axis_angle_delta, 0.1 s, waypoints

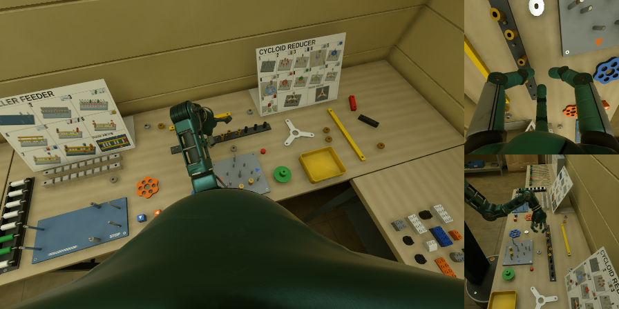R 540 62 109, 0 -1 -100, -86 51 0, 29, tips 0 -23 152, 20 11 153, -19 11 152. Base. Camera 95 -5 792, 48 -4 -88, -8 -100 0

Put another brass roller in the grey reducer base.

position: 3.5 3.6 -0.7; rotation: 0.58 -0.73 0.37 0.5; gripper: 2.9; thumb: 0.0 0.0 0.0; index: 0.0 0.0 0.0; middle: 0.0 0.0 0.0
base: 0.0 0.0 0.0
